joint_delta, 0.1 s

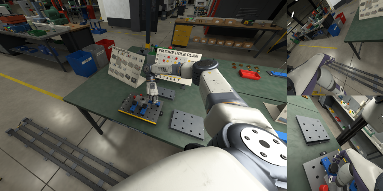R joints 84 45 -103 70 116 -100 -139, 502 -322 954, 0 0 -100, -95 30 0, 45, tips 15 17 124, 24 77 125, 6 76 125, -10 40 66, -21 39 60. L joints -7 75 45 119 81 -95 18, 411 463 1217, 0 0 -100, -100 0 0, 96, tips 15 12 123, 21 -106 124, 4 -106 125, -13 -107 122, -28 -104 102. Torso joints 779. Base. Head -28 47. Camera 120 -38 1491, 61 -32 -73, -47 -88 0

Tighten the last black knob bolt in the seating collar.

R501500499501499501502492t500503500i500498500m500499500r500500500l500500500
